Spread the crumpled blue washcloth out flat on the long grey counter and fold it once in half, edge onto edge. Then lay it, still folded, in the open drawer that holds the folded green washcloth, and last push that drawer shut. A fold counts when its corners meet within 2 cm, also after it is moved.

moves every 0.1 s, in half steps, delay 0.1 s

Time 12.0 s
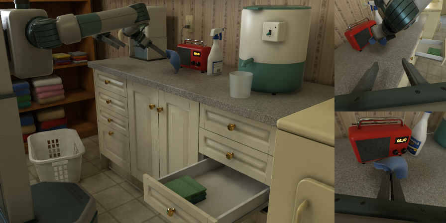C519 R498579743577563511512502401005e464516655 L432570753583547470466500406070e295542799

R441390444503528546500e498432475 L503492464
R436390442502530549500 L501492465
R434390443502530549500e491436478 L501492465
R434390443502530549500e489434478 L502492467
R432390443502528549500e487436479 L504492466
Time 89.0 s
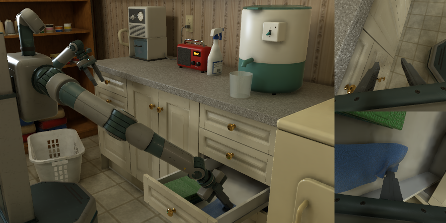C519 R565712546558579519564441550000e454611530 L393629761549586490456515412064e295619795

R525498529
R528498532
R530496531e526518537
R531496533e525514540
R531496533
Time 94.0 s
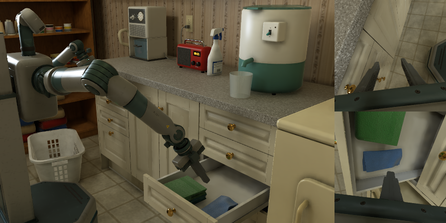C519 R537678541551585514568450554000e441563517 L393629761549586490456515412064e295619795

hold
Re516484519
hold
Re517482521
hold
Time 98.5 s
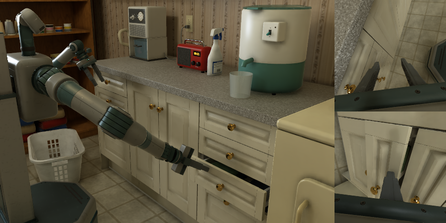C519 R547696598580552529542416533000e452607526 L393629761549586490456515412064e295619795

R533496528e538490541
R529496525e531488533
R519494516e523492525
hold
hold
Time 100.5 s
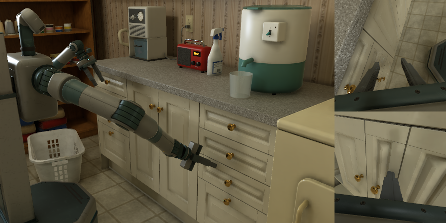C519 R557695606581551530542415533000e461604537 L393629761549586490456515412064e295619795

R510496509e510498513
R513496512e515500520
R517496515501500497500e512502519
R500498500502500499500e501506502 L500500500
R501498502e501504502 L500500500
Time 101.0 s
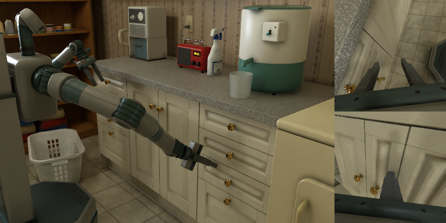C519 R557695606580552531542415533000e462603537 L393629761549586490456515412064e295619795

L498500501
hold
R501498502 L497498499
hold
R492498497499500498540
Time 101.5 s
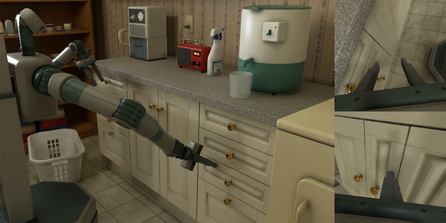C519 R557695606580551531542415533000e462603537 L393629761549586490456515412064e295619795

R476496484499500498540
R461484473501500497540
R452464466503502497523
R434466453
R428464445
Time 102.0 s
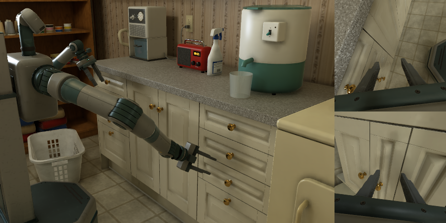C519 R550693600580551530542415533060e457601530 L392629761549586490456515412064e295619795

R426458444
R425454442
R433458451 L498498501
R457472468
R479484485
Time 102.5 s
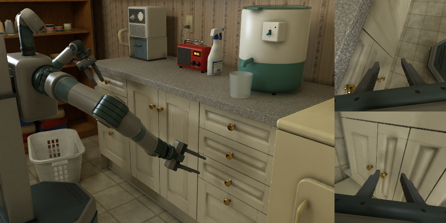C519 R536686590581551530542415532060e446594518 L393629761549586490456515412064e295619795

hold
hold
hold
hold
hold
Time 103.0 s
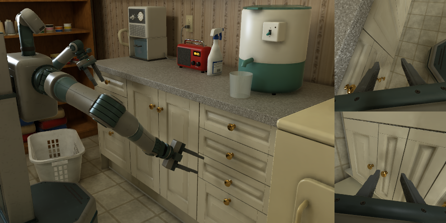C519 R535685589581551530542415532060e445593517 L393629761549586490456515412064e295619795

hold
R499498498
hold
hold
hold
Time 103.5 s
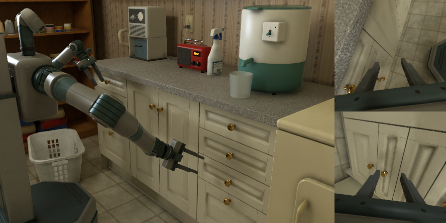C519 R536685589581551530542415532060e445593517 L393629761549586490456515412064e295619795

R498498501
hold
hold
hold
hold
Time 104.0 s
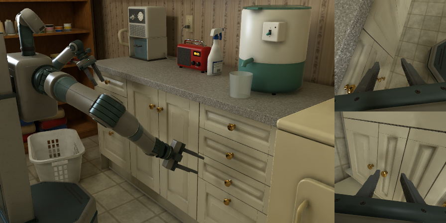C519 R536685589581551530542415532060e445593517 L393629761549586490456515412064e295619795

hold
hold
hold
hold
hold
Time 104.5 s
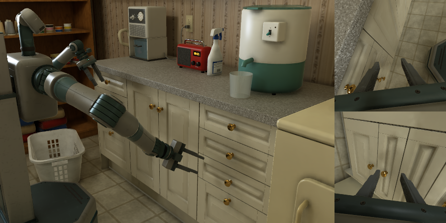C519 R536686589581551530542415532060e445593517 L393629761549586490456515412064e295619795

hold
hold
hold
hold
hold
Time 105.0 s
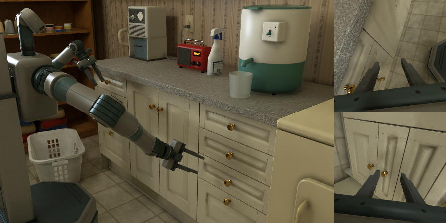C519 R536686589581551530542415532060e445593517 L393629761549586490456515412064e295619795

done
